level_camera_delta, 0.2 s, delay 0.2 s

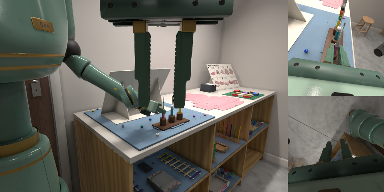R 19 39 176, 0 100 0, -99 0 11, 26. L 85 251 763, 69 46 55, 62 0 -78, 13. Base. Camera 1142, 0 23 97, 100 0 0

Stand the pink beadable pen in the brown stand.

R500500500 L500506500500500500496 B500500500
